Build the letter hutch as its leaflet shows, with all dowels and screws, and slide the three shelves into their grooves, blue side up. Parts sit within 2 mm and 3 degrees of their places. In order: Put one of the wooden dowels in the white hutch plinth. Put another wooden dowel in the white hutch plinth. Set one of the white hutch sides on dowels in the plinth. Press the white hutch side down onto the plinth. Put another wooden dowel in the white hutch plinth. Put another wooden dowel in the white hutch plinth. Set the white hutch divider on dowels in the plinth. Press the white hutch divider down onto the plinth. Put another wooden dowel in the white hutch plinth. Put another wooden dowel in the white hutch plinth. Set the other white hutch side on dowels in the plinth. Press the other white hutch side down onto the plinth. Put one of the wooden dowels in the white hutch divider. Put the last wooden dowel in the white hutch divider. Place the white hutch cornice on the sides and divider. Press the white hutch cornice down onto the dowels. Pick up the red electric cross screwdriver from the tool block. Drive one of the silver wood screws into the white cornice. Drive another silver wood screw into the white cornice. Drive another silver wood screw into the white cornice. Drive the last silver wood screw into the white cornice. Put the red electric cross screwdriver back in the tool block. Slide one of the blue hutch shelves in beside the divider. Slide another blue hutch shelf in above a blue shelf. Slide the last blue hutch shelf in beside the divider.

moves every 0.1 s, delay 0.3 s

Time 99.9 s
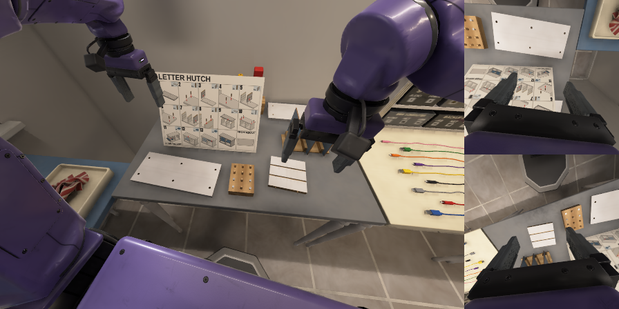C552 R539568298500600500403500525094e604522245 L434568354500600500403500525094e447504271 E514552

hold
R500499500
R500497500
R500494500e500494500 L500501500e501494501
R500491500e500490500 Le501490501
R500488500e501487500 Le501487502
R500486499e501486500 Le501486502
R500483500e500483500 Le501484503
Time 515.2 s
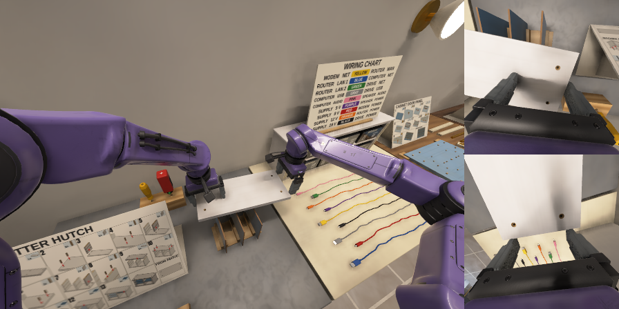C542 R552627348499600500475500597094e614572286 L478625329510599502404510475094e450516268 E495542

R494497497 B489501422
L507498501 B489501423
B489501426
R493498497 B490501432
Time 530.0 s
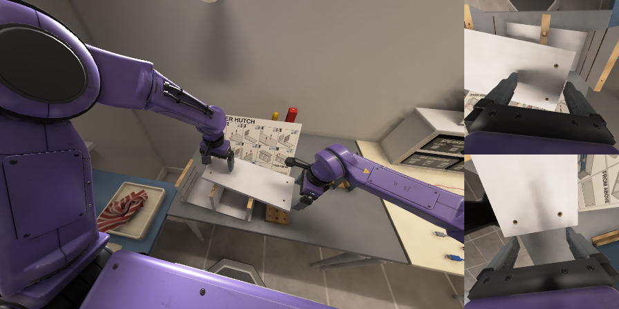C550 R558635314489599505537500593094e625577254 L486627342506600497407507537093e449515291 E512550

hold
R500502500
hold
hold
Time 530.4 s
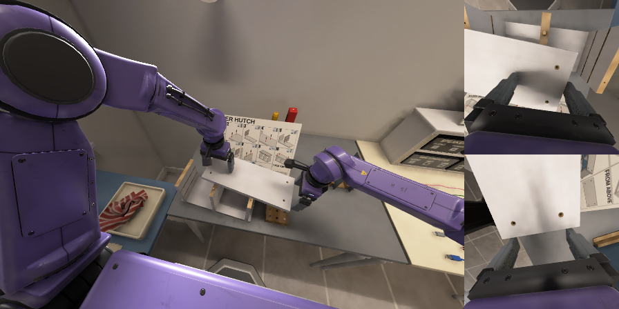C550 R558637314489599505537500593094e625577254 L486629342506600497407507537093e450516292 E512550

hold
R499499500
R498499500 L500500499
R498499500
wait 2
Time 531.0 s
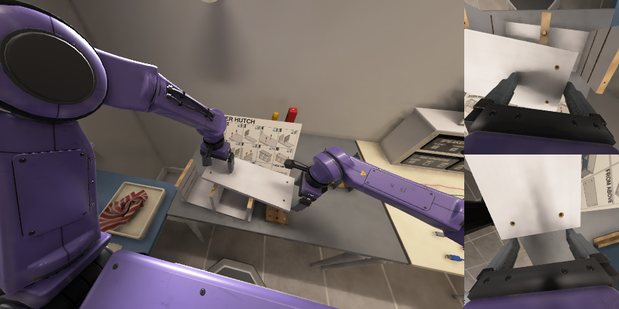C550 R558637314489599505537500593094e625577254 L486629342506600498407507537093e450516292 E512550

R499499501 L501500500
R497499501 L503500499
R494499502 L505501498
R493499502 L507501498500500499500
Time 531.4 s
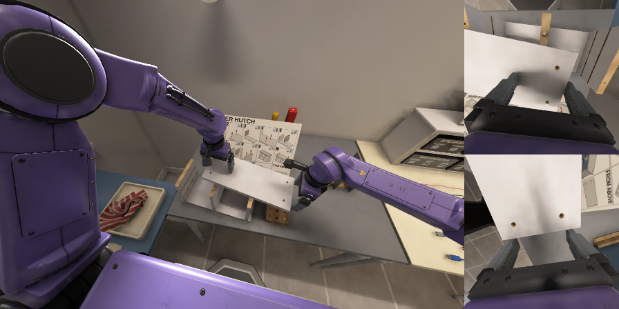C550 R557637314489599505537500593094e625577254 L486629341506600498407507537093e450516292 E512550

R492499503501500501500
L508500497
hold
L508500497
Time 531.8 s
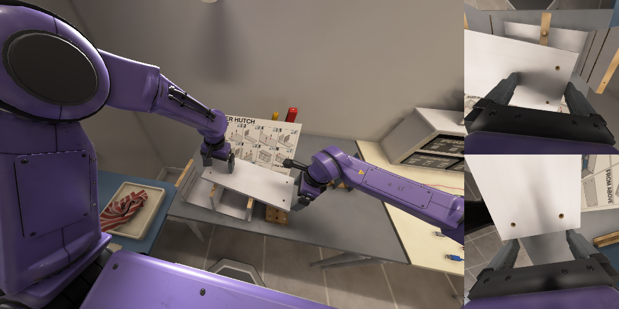C550 R557637314491599504537500593094e624577255 L486629341504600498407505537094e451516292 E512550

hold
hold
R493498502
hold
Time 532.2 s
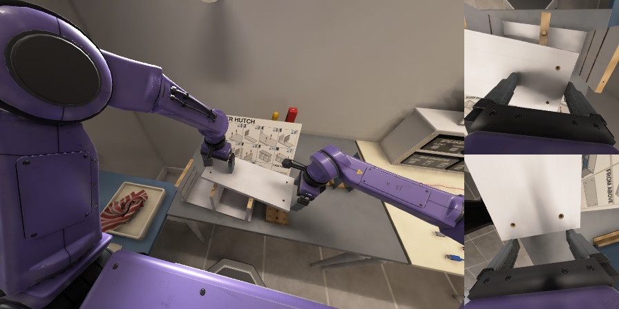C550 R557637314491600504537500593094e624577256 L486629342503600499407504537094e452516291 E512550

R493497502 L508500497
R493496502 L508499497
R493495502 L508498497
R493495502 L508497496
R493495502 L508497496
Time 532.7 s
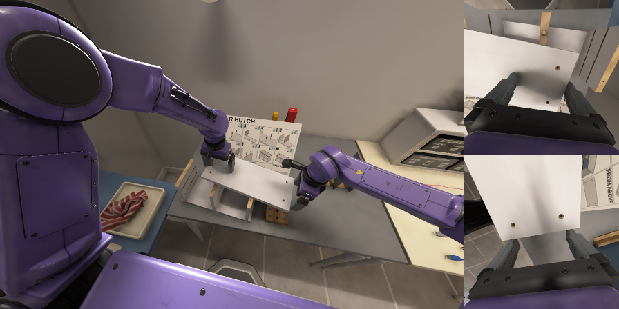C550 R557637314491600504537500593094e624577256 L486629342503600498407504537094e452516291 E512550

R493494502 L509497496
R493492503501499502500 L508498496499500495500
R494493503
R493492501501500501500 L508499497
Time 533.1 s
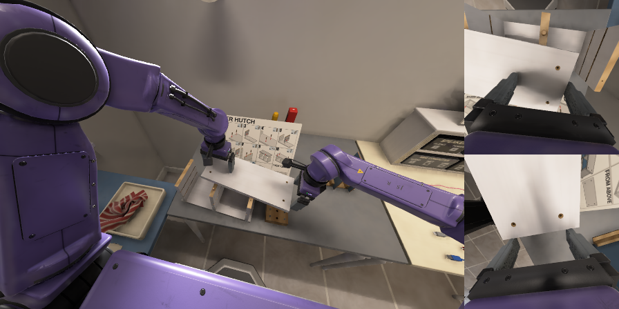C550 R557636314491600504537500593094e624577255 L486628341504600498407504537094e452515290 E512550

L509499497498500495500
R493492501501500501500
L508500496498499494500
R493492503501499501500 L508499496
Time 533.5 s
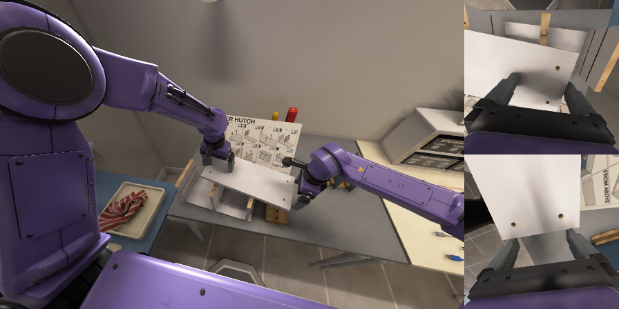C550 R557634314493600503537499593094e624575256 L486628342505600498407505537094e450515291 E512550

R493494503 L508500497498500494500
R493492501501500501500 L508499497
R493493501501500501500 L509499496498500495500
R494492502501499501500 L508499495498499495500
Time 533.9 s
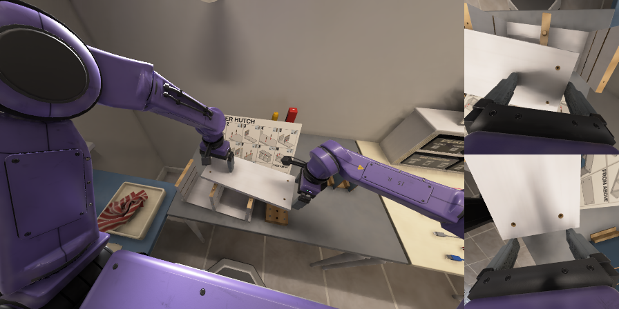C550 R557632314495600502537499593094e623574257 L486627342508600497407508537094e449515291 E512550

R494494503 L508499495
R493494503501499502500 L508499497498500495500
R493495502501500502500
hold
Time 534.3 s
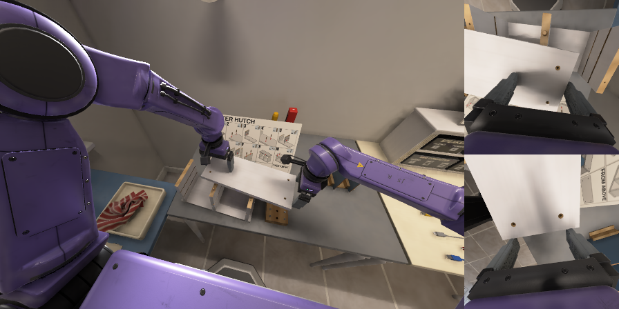C550 R557631314497600502537500593094e623573258 L486628341510599497407510536094e447516292 E512550

hold
hold
hold
R493498502
R492498502 L507499496
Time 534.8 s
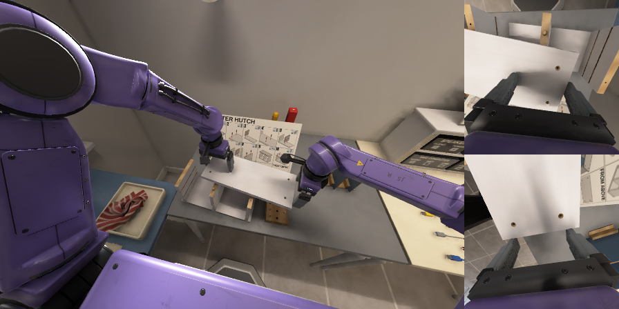C550 R557630314498600501537500593094e623573259 L486628342510599496408511537094e446516292 E512550

R490498502 L506499495499499496500
R489497502 L504499495
R488497501 L503499496
R488498503502499503500 L502499496
R487498503 L502500496
R487498503 L502499496499499497500
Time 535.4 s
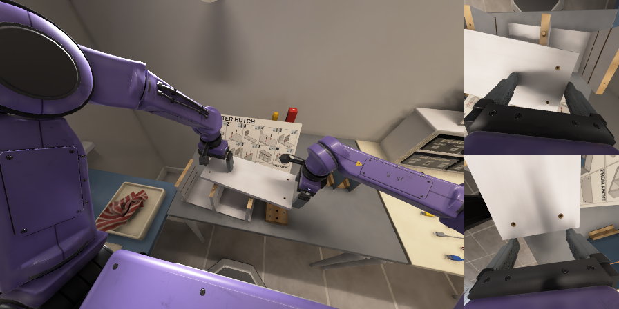C550 R557630314498600501537500593094e622573259 L485628341511599496408511536094e446516292 E512550

R487497503501499503500 L502499496
R487497502 L502498496
R487497502 L502499495499499496500
R487498502502499503500 L502499496
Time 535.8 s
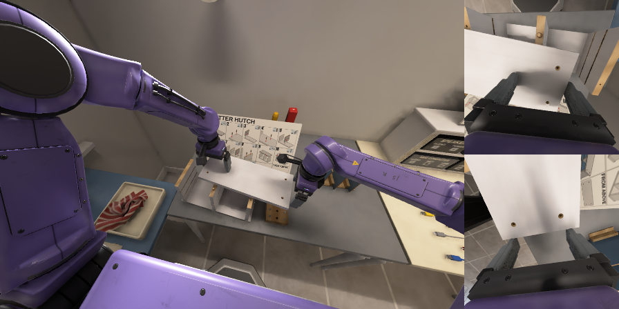C550 R555630314498600501537500593094e621573261 L483628341511599496407511536094e444515292 E512550

R487498503 L502499496
R487498502 L502499496
R487498502 L502499496
R487498502 L502499496499499497500
